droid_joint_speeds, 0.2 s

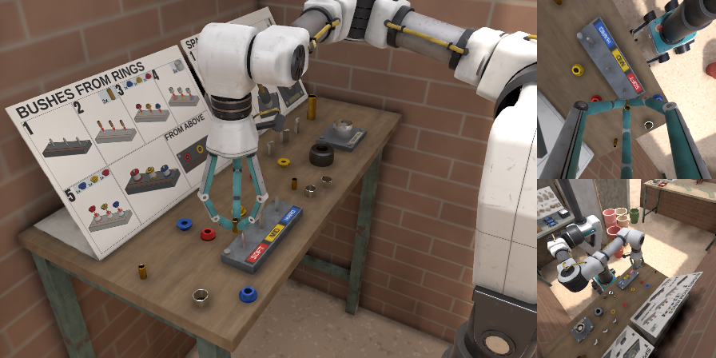R joints 105 8 -87 114 100 -90 -19, 430 145 88, 0 1 -100, -57 82 1, 6, tips 0 -8 198, 8 6 199, -9 6 199. Torso joints 283. Base. Camera 16 610 573, 50 -68 -54, -80 -60 0

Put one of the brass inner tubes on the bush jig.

[0.01, 0.10, -0.08, 0.11, -0.02, 0.08, 0.00, 0.98, 0.000, 0.000, 0.000, 0.000, 0.000, 0.000, 0.000, 0.000, 0.000, 0.005, 0.000, 0.000, 0.00]
